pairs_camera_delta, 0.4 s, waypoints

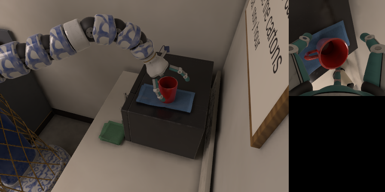R 108 -47 845, 56 61 56, 31 48 -82, 131, tips 0 -75 144, 63 36 147, -61 40 147. Camera 946, -1 -68 -73

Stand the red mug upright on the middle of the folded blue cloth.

position x=+0 y=+0 z=+0 grip=-4 thumb thumb_x=+0 thumb_y=+4 thumb_z=+3 index index_x=+0 index_y=+0 index_z=+0 middle middle_x=+0 middle_y=-5 middle_z=+0
